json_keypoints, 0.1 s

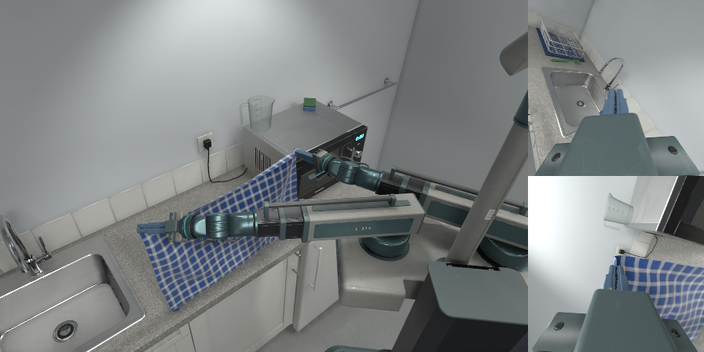R 395 443 1346, 69 69 -22, -5 -26 -96, 2. L -36 877 1344, 6 97 -23, 78 10 62, 2. Camera -704 448 2107, 78 9 -62, 12 -99 0
{"right": {"points": [312.1, 360.5, 1372.9, 395.6, 445.9, 1356.6, 394.6, 440.1, 1335.8]}, "left": {"points": [-42.9, 760.8, 1371.4, -27.6, 878.5, 1350.6, -44.7, 876.3, 1337.0]}}

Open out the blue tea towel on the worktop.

{"right": {"points": [328.3, 375.4, 1364.8, 411.2, 459.1, 1339.8, 408.6, 453.2, 1319.9]}, "left": {"points": [-41.3, 779.8, 1362.9, -15.3, 894.2, 1334.9, -32.8, 891.2, 1317.5]}}
